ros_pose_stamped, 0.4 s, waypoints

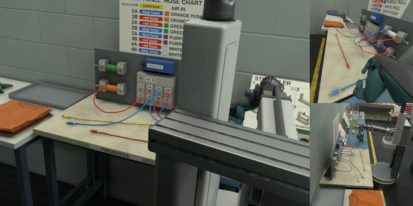R 510 270 152, -38 15 -91, 55 83 -8, 6, tips 18 30 104, 18 66 105, 6 36 86, -9 31 78, -18 32 70. Base. Camera -664 -47 719, 80 46 -38, 51 -86 4
pose: {position: {x: 0.5098, y: 0.2697, z: 0.1524}, orientation: {x: -0.289, y: -0.935, z: -0.019, w: 0.207}}
gripper: {position: 0.0063}
thumb: {thumb_x: 0.0177, thumb_y: 0.0296, thumb_z: 0.1040}
index: {index_x: 0.0182, index_y: 0.0655, index_z: 0.1049}
middle: {middle_x: 0.0061, middle_y: 0.0362, middle_z: 0.0862}
ring: {ring_x: -0.0087, ring_y: 0.0314, ring_z: 0.0783}
little: {little_x: -0.0179, little_y: 0.0320, little_z: 0.0697}
base: {forward: 0.0000, left: 0.0000, turn_left: 0.000}

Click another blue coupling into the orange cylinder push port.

pose: {position: {x: 0.5093, y: 0.2694, z: 0.1528}, orientation: {x: -0.289, y: -0.935, z: -0.018, w: 0.207}}
gripper: {position: 0.0052}
index: {index_x: 0.0179, index_y: 0.0649, index_z: 0.1040}
middle: {middle_x: 0.0058, middle_y: 0.0360, middle_z: 0.0864}
ring: {ring_x: -0.0091, ring_y: 0.0315, ring_z: 0.0778}
little: {little_x: -0.0175, little_y: 0.0325, little_z: 0.0701}
base: {forward: 0.0060, left: -0.0366, turn_left: 0.000}
